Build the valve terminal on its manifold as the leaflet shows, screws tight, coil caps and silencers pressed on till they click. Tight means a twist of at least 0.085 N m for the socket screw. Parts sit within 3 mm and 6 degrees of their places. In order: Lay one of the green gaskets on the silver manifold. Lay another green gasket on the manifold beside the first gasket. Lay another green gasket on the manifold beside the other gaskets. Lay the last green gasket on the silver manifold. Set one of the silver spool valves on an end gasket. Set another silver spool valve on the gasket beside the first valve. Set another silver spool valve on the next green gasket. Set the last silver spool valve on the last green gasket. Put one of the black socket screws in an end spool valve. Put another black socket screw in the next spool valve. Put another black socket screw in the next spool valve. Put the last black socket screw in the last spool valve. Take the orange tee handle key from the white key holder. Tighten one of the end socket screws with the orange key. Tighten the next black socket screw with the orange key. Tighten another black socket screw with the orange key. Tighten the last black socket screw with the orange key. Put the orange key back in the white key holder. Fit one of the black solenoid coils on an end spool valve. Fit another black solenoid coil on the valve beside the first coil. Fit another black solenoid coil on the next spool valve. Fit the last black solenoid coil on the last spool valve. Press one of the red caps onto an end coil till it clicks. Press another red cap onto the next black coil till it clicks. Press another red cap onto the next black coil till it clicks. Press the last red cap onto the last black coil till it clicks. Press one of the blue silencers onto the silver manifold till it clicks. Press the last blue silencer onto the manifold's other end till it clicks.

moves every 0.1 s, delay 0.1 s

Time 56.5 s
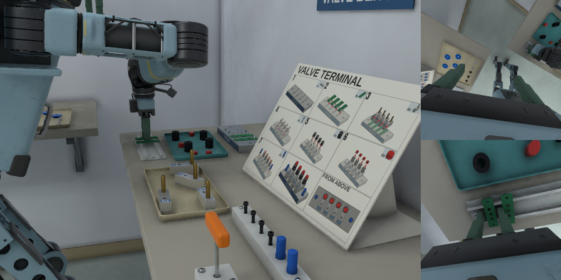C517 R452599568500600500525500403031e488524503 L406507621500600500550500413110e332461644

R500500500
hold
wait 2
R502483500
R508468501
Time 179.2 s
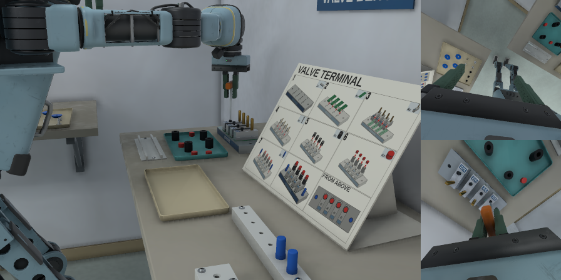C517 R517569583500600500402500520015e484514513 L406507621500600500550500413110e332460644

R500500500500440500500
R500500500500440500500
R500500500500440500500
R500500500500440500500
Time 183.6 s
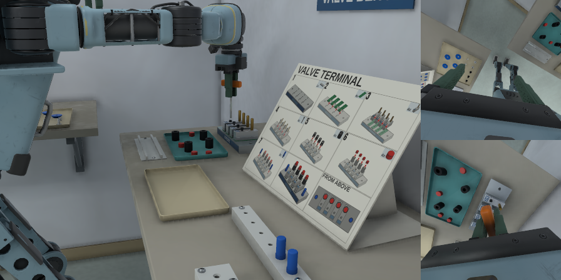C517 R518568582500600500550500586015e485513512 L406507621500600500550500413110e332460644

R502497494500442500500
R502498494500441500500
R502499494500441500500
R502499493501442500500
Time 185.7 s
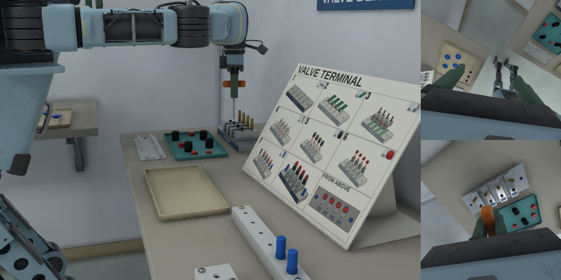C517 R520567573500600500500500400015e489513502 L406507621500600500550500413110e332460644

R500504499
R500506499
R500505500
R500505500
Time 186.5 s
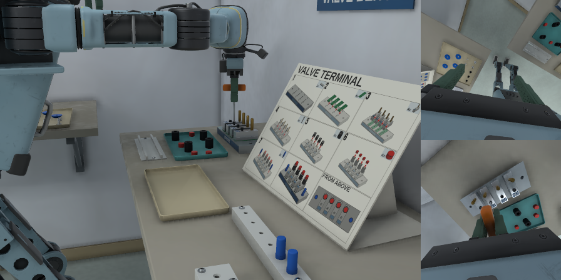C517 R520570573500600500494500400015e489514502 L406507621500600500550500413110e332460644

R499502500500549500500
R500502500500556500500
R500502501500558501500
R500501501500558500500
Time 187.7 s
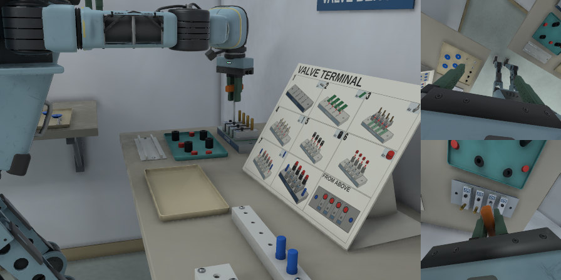C517 R520570573500600500439500579015e489515503 L406507621500600500550500413110e332460644

R500501500500558500500
R500501500500558500500
R500501500500557500500
R500502500500557500500
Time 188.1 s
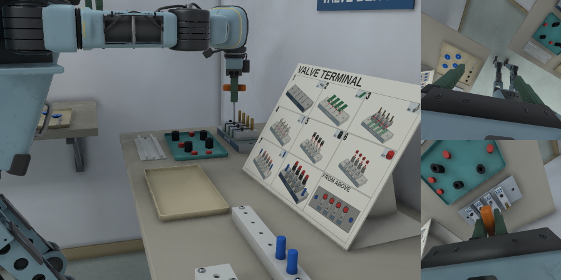C517 R520570573500600500520500598015e489515502 L406507621500600500550500413110e332460644

R500502500500558500500
R500502500500558500500
R500502499500558500500
R499502499500558500500
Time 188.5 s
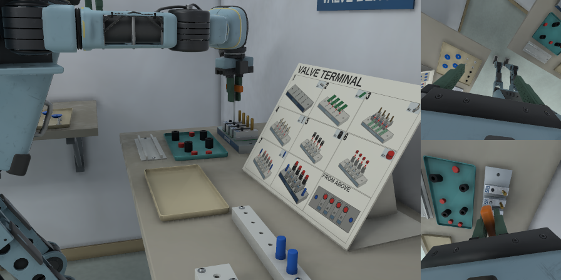C517 R520570573500600500587500549015e489515502 L406507621500600500550500413110e332460644

R499502500500554501500
R500502500500534501500
hold
R499502500500502500500
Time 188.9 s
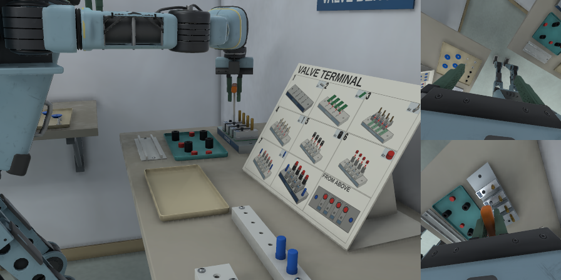C517 R520570573500600500599500489015e489515502 L406507621500600500550500413110e332460644

hold
hold
R500498500
R500495500500495501500
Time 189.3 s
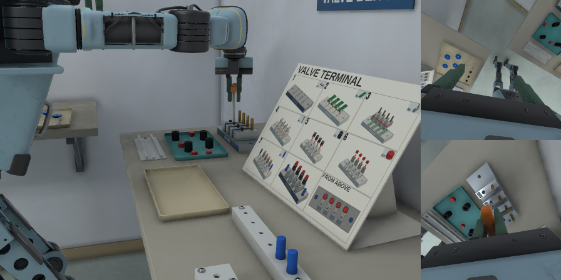C517 R520570573501600500599499488015e489515502 L406507621500600500550500413110e332460644

R500494500500476501500
R500497500500455500500
R501500500500445500500
R501500500500443500500
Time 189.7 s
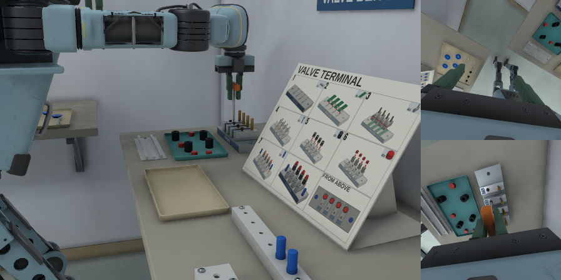C517 R520569573500600500595500533015e489515502 L406507621500600500550500413110e332460644

R501500500500443500500
R500500500500443499500
R500500500500443499500
R501500500500443500500
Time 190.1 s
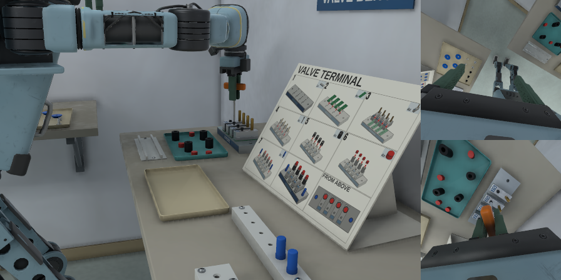C517 R520569573500600500538500592015e489514502 L406507621500600500550500413110e332460644

R501500501500443500500
R500500501500441500500
R500499500500440500500
R500499500500440500500
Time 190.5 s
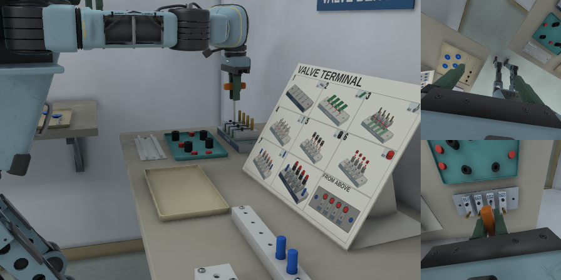C517 R520569573500600500455500589015e489514503 L406507621500600500550500413110e332460644

R500500500500440500500
R499500500500440500500
R499500500500441501500
R500500500500442501500
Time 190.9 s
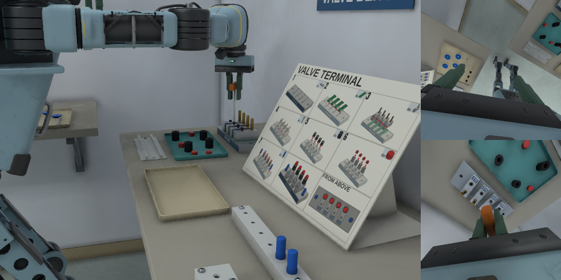C517 R520569573500600500402500521015e489514502 L406507621500600500550500413110e332460644

R500500501500442500500
R500500500500441500500
R499500500500440500500
R500500500500440500500
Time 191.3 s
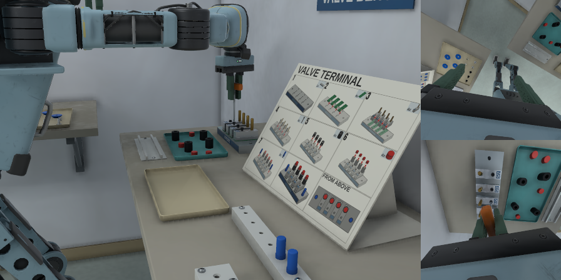C517 R520569573500600500421500439015e489514503 L406507621500600500550500413110e332460644

R500500500500440500500
R500500499500440500500
R500500499500440500500
R500500499500440500500
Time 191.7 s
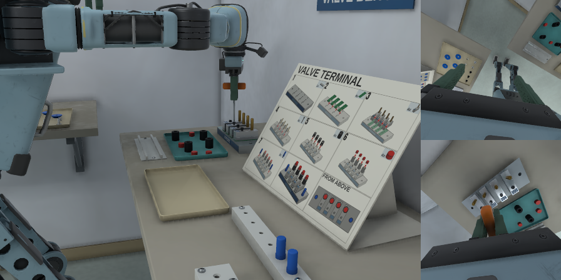C517 R520569573500600500498500400015e489514502 L406507621500600500550500413110e332460644

R500502500500454500500
R500505500500477500500
R500505500499497500500
R500503500500508500500
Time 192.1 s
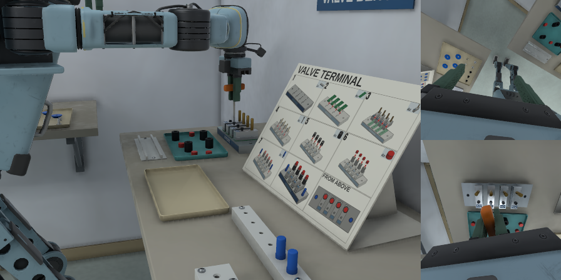C517 R520570573500600500549500413015e489514502 L406507621500600500550500413110e332460644

R500501500500523500500
R500501500500541500500
R500501500500554500500
R500502500500558500500e500498500
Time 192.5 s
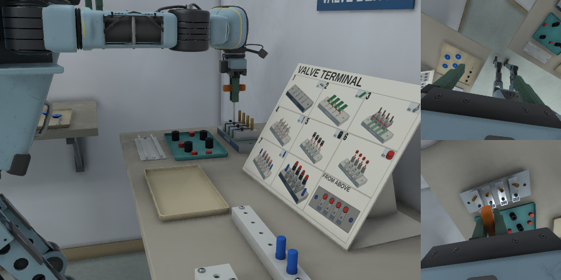C517 R520570573500600500507500400015e489515502 L406507621500600500550500413110e332460644

R500502500500559500500
R500502500500559500500
R501502500500559500500
R501502500500559500500
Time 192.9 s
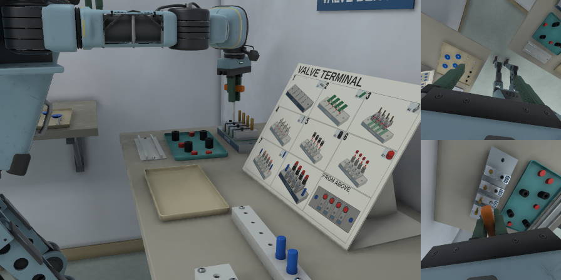C517 R520570573500600500428500431015e489514502 L406507621500600500550500413110e332460644

R501502500500559500500
R500502500500559500500
R500502500500559500500
R501502500500558500500
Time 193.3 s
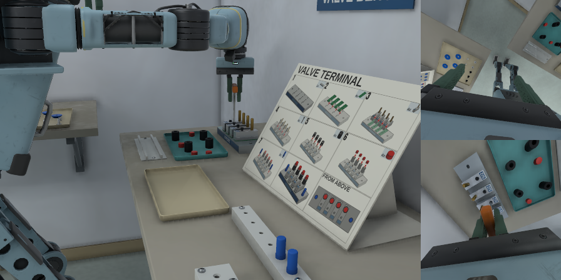C517 R520570573500600500401500511015e489515503 L406507621500600500550500413110e332460644

R501502500500559500500
R501502500500559500500
R501502500500559499500
R501502500500559499500
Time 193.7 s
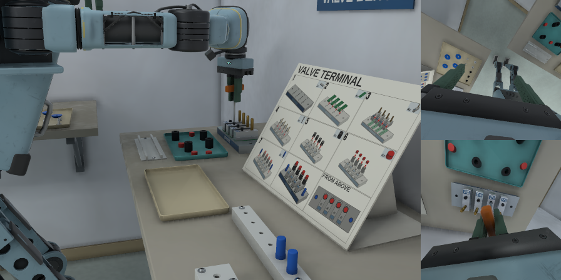C517 R520570573500600500444500583015e489515503 L406507621500600500550500413110e332460644

R501502500500559500500
R501502500500559500500
R500502500500559500500
R500502500500559499500
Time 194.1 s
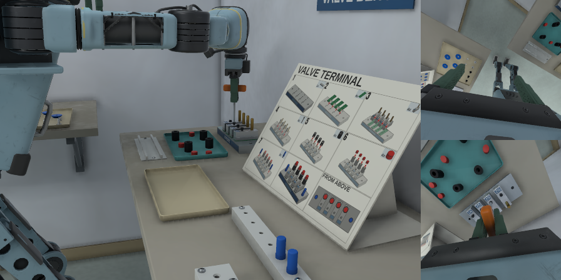C517 R520570573500600500528500596015e489515503 L406507621500600500550500413110e332460644

R500502500500559500500
R500502500500559500500e500498500
R500502500500558500500
R500502500500558500500
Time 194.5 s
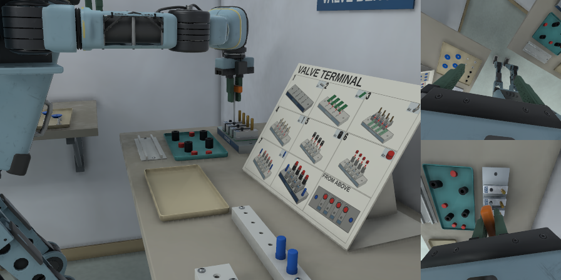C517 R520570573500600500592500540015e489515502 L406507621500600500550500413110e332460644

R500502500500546500500
R500502500500523500500
hold
hold
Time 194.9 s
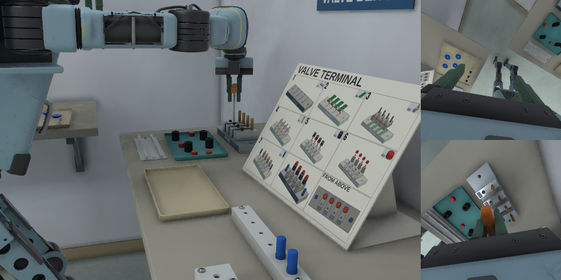C517 R520570573500600500599500489015e489515502 L406507621500600500550500413110e332460644

R500499500
R500496500500496500500
R501495500500476500500
R501496500500455500500
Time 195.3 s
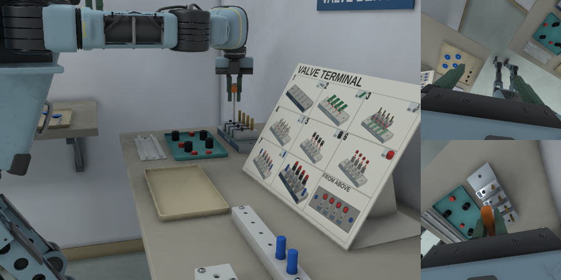C517 R520570573500600500600500495015e489515502 L406507621500600500550500413110e332460644

R500499500500444500500
R500500501500441500500
R500500501500441500500
R500499500500442500500
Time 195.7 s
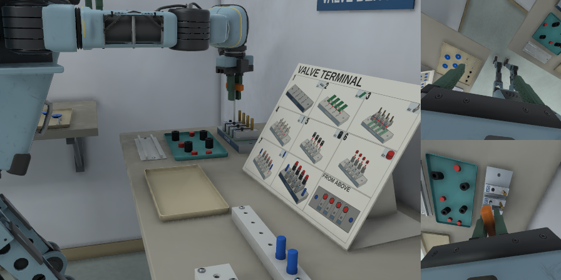C517 R520569573500600500572500570015e489514502 L406507621500600500550500413110e332460644

R500499500500442500500
R500500500500441500500
R500500500500441500500
R500500500500440500500
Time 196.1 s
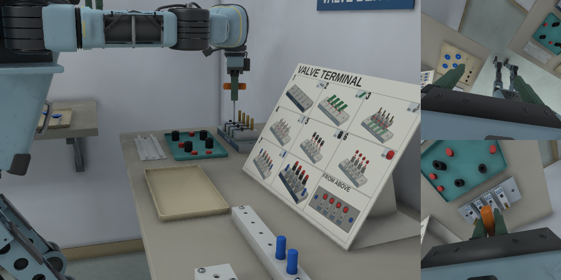C517 R520569573500600500493500600015e489514503 L406507621500600500550500413110e332460644

R500500500500440500500
R500500500500440500500
R500500500500440500500
R500500500500440500500
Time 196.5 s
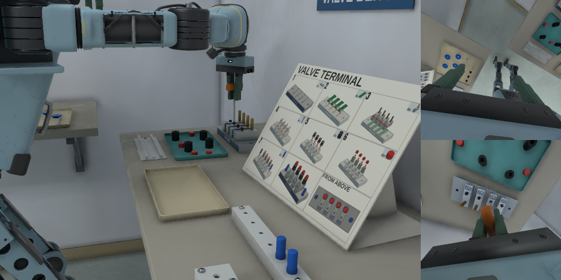C517 R520569573500600500418500557015e489514503 L406507621500600500550500413110e332460644

R500500500500440500500
R500500500500440500500
R500500500500440500500
R500500500500440500500
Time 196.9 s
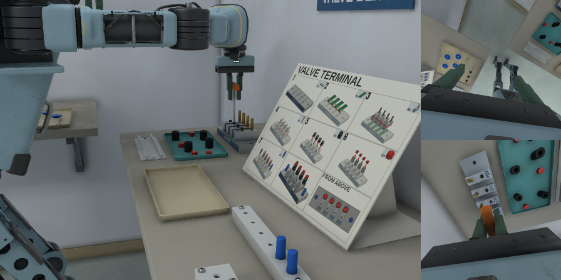C517 R520569573500600500404500472015e489514503 L406507621500600500550500413110e332460644

R500500500500440501500
R500499500500440501500
R499500500500440500500
R500500500500440500500
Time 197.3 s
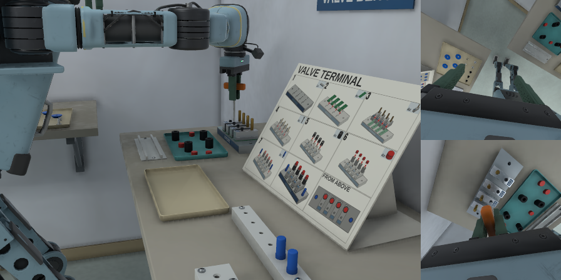C517 R520569573500600500461500408015e489514503 L406507621500600500550500413110e332460644

R500501500500440500500
R500501500500442500500
R500503500500460500500
R500505500500484500500
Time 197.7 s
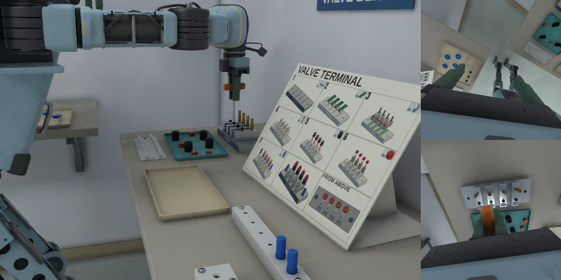C517 R520569573500600500543500410015e489514502 L406507621500600500550500413110e332460644

R500504500500501500500
R500502500500511500500
R500501500500528500500
R500501500500547500500
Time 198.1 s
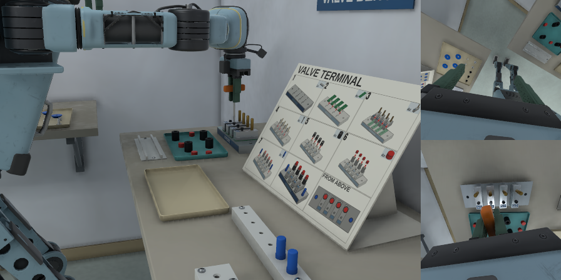C517 R520570573500600500538500407015e489515503 L406507621500600500550500413110e332460644

R500502500500556500500
R500502500500558500500
R500502500500559500500
R500502500500559500500
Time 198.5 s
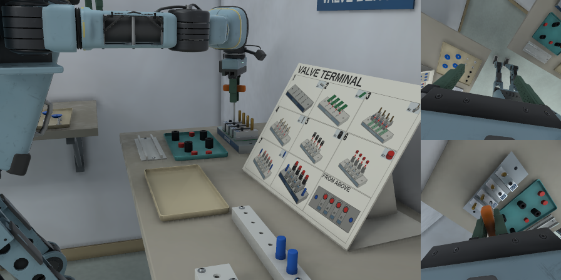C517 R520570573500600500458500409015e489515503 L406507621500600500550500413110e332460644

R500502500500559500500
R500502500500559500500
R500502500500559500500
R501502500500559500500e500498500
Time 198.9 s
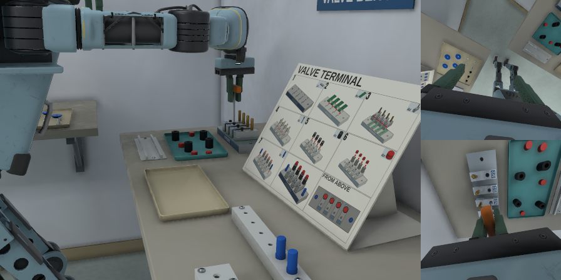C517 R520570573500600500403500474015e489515503 L406507621500600500550500413110e332460644

R501502501500559500500
R501502501500559500500
R500502501500558499500
R500502500500558499500
